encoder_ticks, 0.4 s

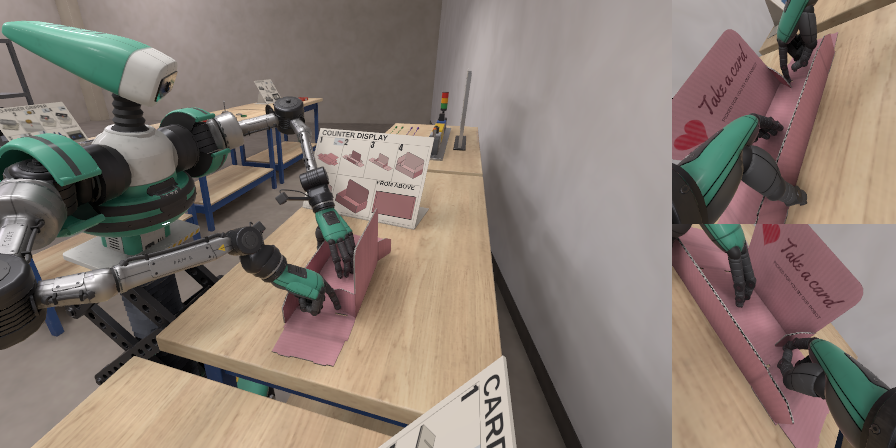R joints 82 52 -84 113 53 -55 42, 523 -97 15, 3 3 -100, 89 46 4, 0, tips 33 78 95, 28 110 122, 5 40 64, -10 37 59, -22 37 55. L joints 118 51 -124 114 74 -35 30, 499 106 17, 1 2 -100, -75 66 1, 96, tips 16 8 123, 21 -106 124, 4 -107 125, -13 -107 122, -28 -103 103. Torso joints 224. Base. Camera 771 -630 497, -30 85 -43, 95 32 -1
2981,2641,1090,3333,2656,1419,2524,0,33,78,95,28,110,122,5,40,64,-10,37,59,-22,37,55,3387,2624,638,3348,2890,1655,2394,96,16,8,123,21,-106,124,4,-107,125,-13,-107,122,-28,-103,103,224,0,0,2048

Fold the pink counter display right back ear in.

2967,2561,1095,3275,2594,1415,2580,0,32,78,95,29,111,122,5,40,64,-10,37,60,-22,37,55,3380,2602,632,3326,2929,1638,2369,84,15,8,124,21,-106,124,4,-99,128,-13,-107,121,-28,-104,102,224,0,0,2048
